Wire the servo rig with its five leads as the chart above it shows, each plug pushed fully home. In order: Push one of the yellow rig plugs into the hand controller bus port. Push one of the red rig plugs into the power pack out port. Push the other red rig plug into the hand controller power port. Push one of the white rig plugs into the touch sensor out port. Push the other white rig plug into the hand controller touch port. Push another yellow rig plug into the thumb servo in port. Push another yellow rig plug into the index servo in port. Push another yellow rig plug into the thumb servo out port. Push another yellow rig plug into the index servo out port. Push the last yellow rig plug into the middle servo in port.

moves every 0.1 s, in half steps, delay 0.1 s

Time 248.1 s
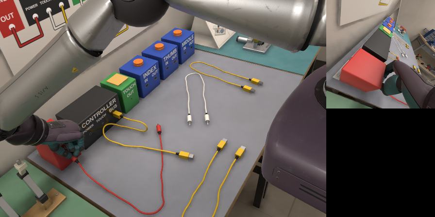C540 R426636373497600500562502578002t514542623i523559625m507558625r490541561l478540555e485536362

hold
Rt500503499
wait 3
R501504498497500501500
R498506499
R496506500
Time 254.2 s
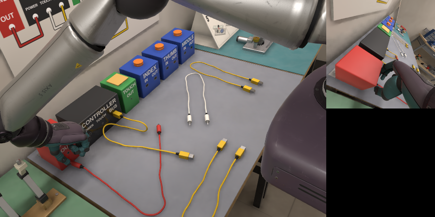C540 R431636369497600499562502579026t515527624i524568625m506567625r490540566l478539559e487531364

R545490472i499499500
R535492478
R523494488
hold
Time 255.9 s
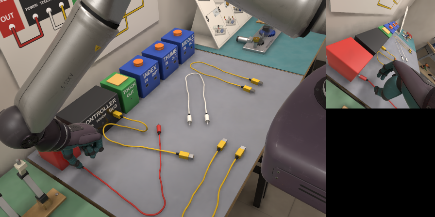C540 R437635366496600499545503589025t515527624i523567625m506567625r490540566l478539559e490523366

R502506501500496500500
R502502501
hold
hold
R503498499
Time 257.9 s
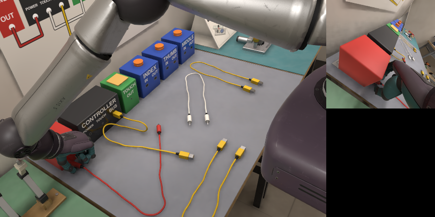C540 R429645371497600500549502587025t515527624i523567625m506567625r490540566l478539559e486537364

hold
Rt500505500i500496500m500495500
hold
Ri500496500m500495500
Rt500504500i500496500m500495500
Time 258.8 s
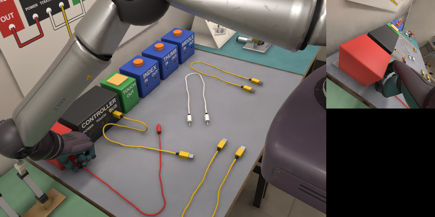C540 R430645371497600500549502587009t515534625i524559626m506557625r490540566l478539559e486537364

Rt500506498i500498499m500498499l501500500
Rt501513496i499496498m500496498r500500497l501500498
Rt502517494i499494497m500493497
Rr500500497l501500497
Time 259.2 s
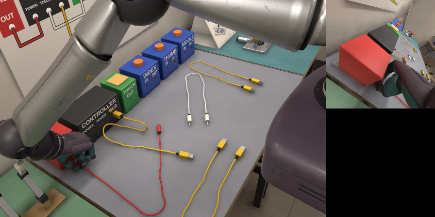C540 R429645371497600500549502587007t515536624i524558625m507557625r490540563l479539558e486537364

Ri499492498m499493497r500500497
Rl500500498
Rt501514495r500500497l500500498
hold
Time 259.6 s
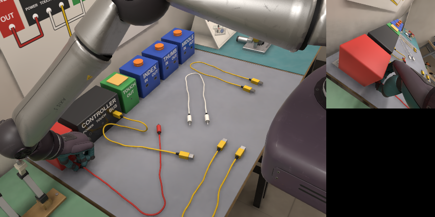C540 R430645371497600500549502587006t515537624i524558626m506557625r491540560l479540554e486537364

Rt501515495m500493497r500501497l500501498
hold
R502492501
R503480499r499501498l500501498
R505462498499502502500
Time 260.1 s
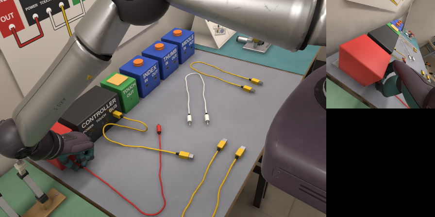C540 R429645371497600500549502587006t515537624i524558626m507557625r491541557l479541553e486536364

R511446497499504502500
R520442493500512500500
R527446488498518499500
R531466485498522499500e505472498
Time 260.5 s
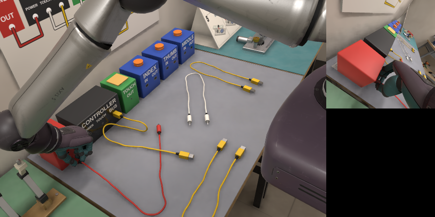C540 R431638370496600500552502586006t515537624i524558626m507557625r490542556l478541551e488530365

R528486486498522499500
R518504492500516500500
R508514498500510500500
hold
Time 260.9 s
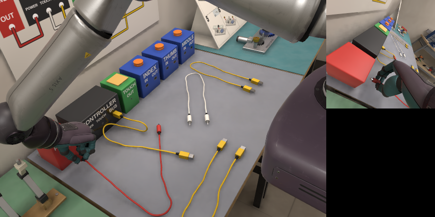C540 R434635368496600500560503580006t515537624i524558626m507557625r490542556l478541551e488528365

hold
hold
hold
hold
R502498501
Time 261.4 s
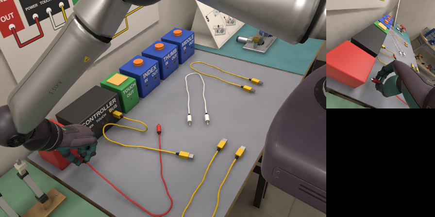C540 R434637368496600500561503579006t515537624i524558626m507557625r490542556l478541551e487529365

R498498503500502500500
R495498504500506500500
R492498507500508500500
R490498506500508500500
R489498508500506500500
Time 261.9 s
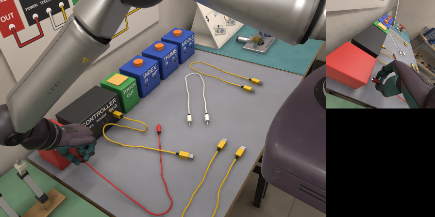C540 R433637369496600500564503577006t515537624i524558626m507557625r490542556l478541551e487531364

R489498508500506500500
R489498508
R489498508
R489498508
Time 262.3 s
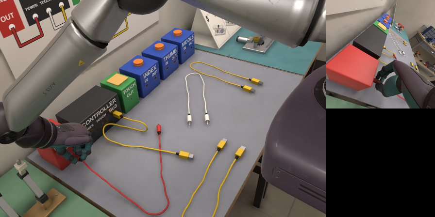C540 R431637370497600500566502575006t515537624i524558626m507557625r490542556l478541551e486533364

R489498508
R489498508
R490498506
R487498507
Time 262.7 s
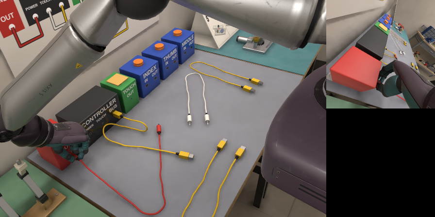C540 R429637371497600500566502575006t515537624i524558626m507557625r490542556l478541551e486535364

R487498507
R484498507
R484498507
R483496509
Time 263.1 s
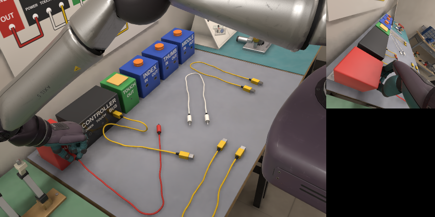C540 R428637372498600499566502575006t514537624i524559626m506557625r490542556l478541551e486537363

R482496508
R481496510
R478496511
R482498508
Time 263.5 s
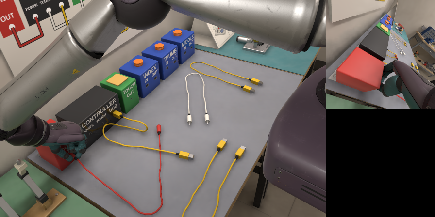C540 R427637372498600499566502575006t514538624i524560626m506559626r490542556l478541551e485538362

R479498509
R502500501500500500500
R502498501501498503500
hold
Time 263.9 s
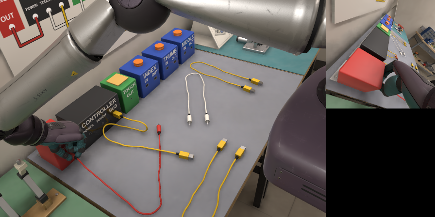C540 R427637372499600499567501575006t513539623i525560626m506560626r490542556l478541551e485539362

hold
hold
hold
R502498501501500503500
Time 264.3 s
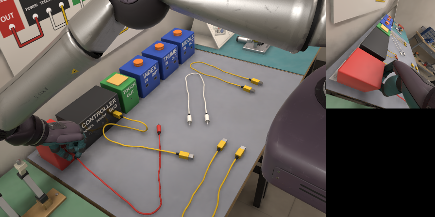C540 R427637372498600500566502575006t514539623i525560626m506559626r490542556l478541551e485538362

R504498500
hold
R507498499501498503500
hold
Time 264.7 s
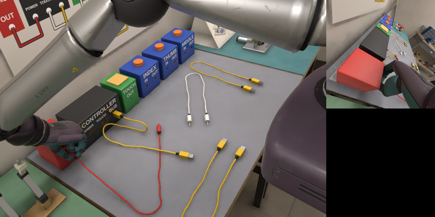C540 R427637372497600500566502575006t514539624i525560626m507559626r490542556l478541551e486537363

hold
hold
Rt501514495r500502500
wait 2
Rt500507498i499496499m499496499r500499500
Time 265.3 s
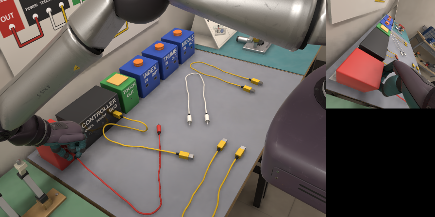C540 R428637372496600500565502576006t515538624i525559626m507558625r490543556l478541551e486536363

Rt500501500i500501500m500500501
Rt500498500i500502500m500502500
Rt500496500i500504500m500504499
Rt500491500i500508500m500509499r500499502l500499501
Rt500491500i499506499m500507499r500499504l501497503
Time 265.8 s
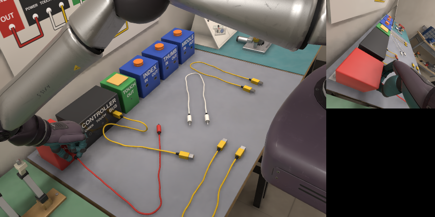C540 R428637372497600500565502576013t515534624i525563626m506562625r490542556l478541551e486536363

Rt500494500m500504500l500498505
Rr500499506
R502496501i500499500l501500503
R503492499i500499500m500499500r500499505l501500502
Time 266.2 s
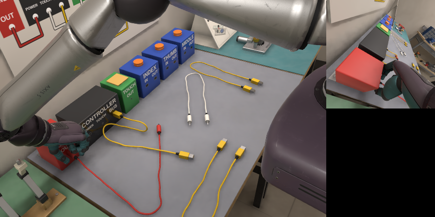C540 R428637372496600500565502576026t515527624i524568625m507568625r490540562l478539556e486536363

R509482496r500500502
R517470491r500500502l500500502
R531456485501502503500
R551444483502506505500
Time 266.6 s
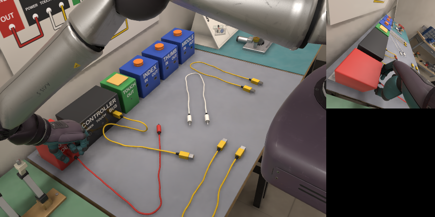C540 R429634371496600500565502576025t515527624i524567625m507567625r490540566l479539558e487532364

R576444487503514515500
R602450502506526526500
R625464526506540535500
R641478556505556540500
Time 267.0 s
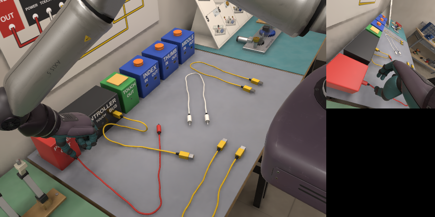C540 R439626370488599503571507570025t515527624i524567625m507567625r490540566l479539559e494516370

R644492583500568532500e583414569
R643502600494574519500
R634512609487576499500
R625524609480574482500
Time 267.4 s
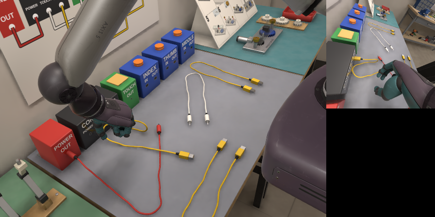C540 R460625382474596511588519543025t515527624i524567625m507567625r490540566l479539559e506504381

R608536597477566471500
R589546579477554467500
R565548557482540471500
R542542535488524480500
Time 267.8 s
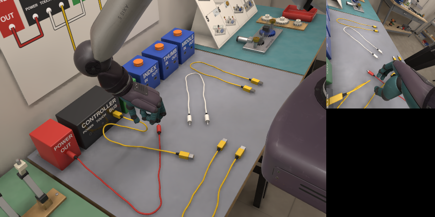C540 R477631396490599506599509508025t515527624i524567625m507567625r490540566l479539559e512512394

R524532518493514487500
hold
R505508503499502497500
hold
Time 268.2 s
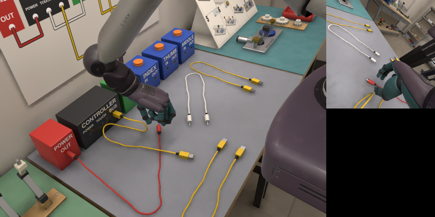C540 R481636399498600502600502500025t515527624i524567625m507567625r490540566l479539559e511517396

hold
R503508502
R505516503
R506532506
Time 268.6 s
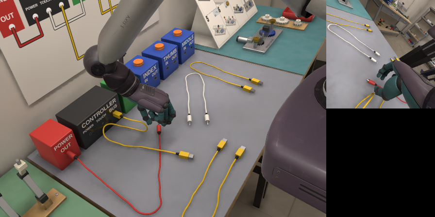C540 R481637400498600502600502500025t515527624i524567625m507567625r490540566l479539559e511518396

R506542506
R504544505
R503538502
R503526499
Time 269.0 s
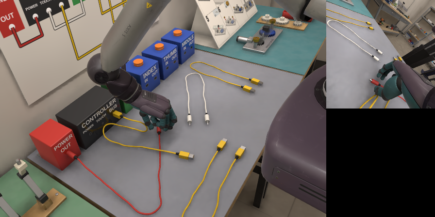C540 R481643401498600502600502500025t515527624i524567625m507567625r490540566l479539559e509523397

R503518499
hold
hold
hold
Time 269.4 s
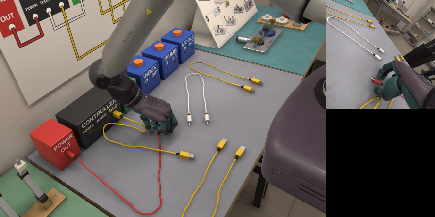C540 R482645400498600502600502500025t515527624i524566625m506566625r490540566l479539559e509524397

R498500499t500504500i500496500m500496500
hold
R497500498t500504500i500495500m500496500
Rt500504500i500495500m500496500
Ri500495500m500496500
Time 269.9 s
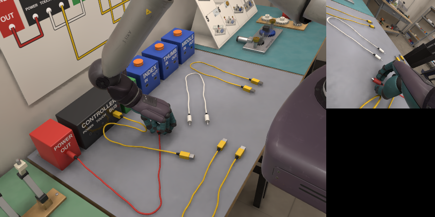C540 R481645400498600503600502500016t515531624i524562625m506562625r490540566l479539559e509524397

Rt500504500i500495500m500496500
Rt500504500i500495500m500496500
Rt500499500m500495500
Rt501506499i499496499m500497499r500500499
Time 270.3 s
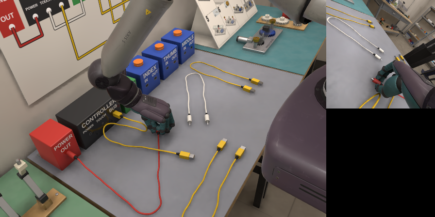C540 R481645400498600503600502500009t515534625i524558626m507558625r490540566l479539559e509524397

Rt501513496i498493497m499495497r500500497l500501498
Rt502519494i498492497m499493497l501500497
Rm499493497r500500497l501501497
Ri498492497r500500497l501501498
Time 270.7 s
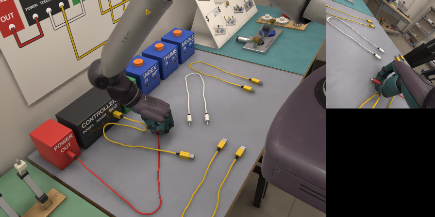C540 R481645400498600503600502500006t515535624i524556625m506556625r490540564l479539557e509524397

R503502499r500500497l500500498
Rr500500497l500500498
hold
Rr500501497l500501498
hold
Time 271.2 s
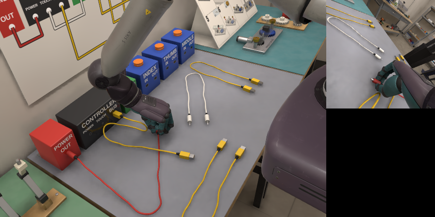C540 R481645400498600503600502500006t515535624i524556625m506556625r490540560l479540554e509524397

hold
R503494499r499501498l500501499
R503482499
R501464498502500501500
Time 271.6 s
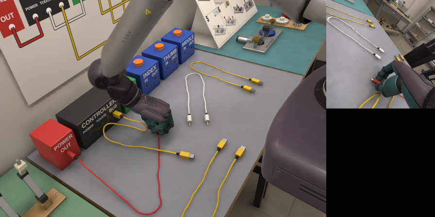C540 R481645400498600502600502500006t514535624i523556625m506556625r490541557l478541552e509524397

R496444495503496504500t502512496i499494498m500496498r500502499l500501499
R484430487506486510500
R471422479512472516500
R447428464516452520500e493420443
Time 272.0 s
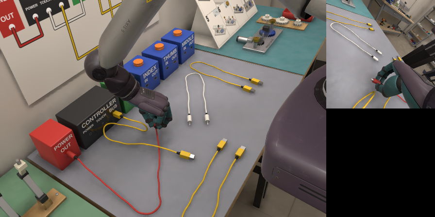C540 R479636399494600505600506506007t515535624i524557626m506556625r490543556l478542551e511516395

R427440450520434522500
R406462438517418514500
R394482436512410502500
R386504441505412487500
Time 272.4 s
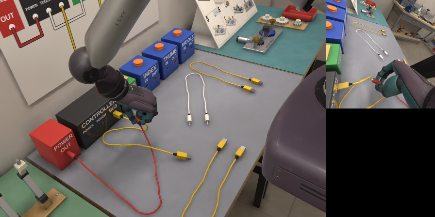C540 R465628391483598509589512543007t514535624i524557626m506556625r490543556l478542551e506508384

R387522453499420477500
R403536469494436474500t502513496i499493497m500494497
R422542484493452476500i499493498
R447540496494470483500
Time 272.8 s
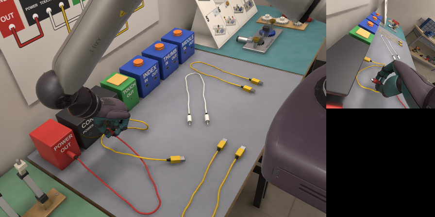C540 R449633385493600502568503573006t515535624i524557625m506556625r490543556l478542551e496518377

R469532501t502512496m500495498
R485520503t502511497
hold
hold
